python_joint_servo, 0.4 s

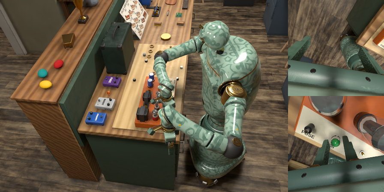R joints 90 -2 -85 93 118 -117 -76, 406 85 888, 0 0 -100, 49 -87 0, 31. L joints 112 74 -81 108 151 -137 87, 440 400 1043, 0 0 -100, 0 -100 0, 110. Torso joints 256. Base. Camera 530 1048 2079, 0 -68 -73, -99 8 -8
right.servo_j([1.571, -0.028, -1.492, 1.623, 2.065, -2.046, -1.328])
right.gripper.move(0.031)
left.servo_j([1.959, 1.295, -1.415, 1.882, 2.639, -2.397, 1.526])
left.gripper.move(0.110)
torso.move(0.256)
base.move(0.000, 0.000, 0.000)

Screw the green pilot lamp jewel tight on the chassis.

right.servo_j([1.444, -0.048, -1.365, 1.622, 2.067, -2.257, -2.173])
left.servo_j([1.961, 1.294, -1.416, 1.882, 2.642, -2.399, 1.528])
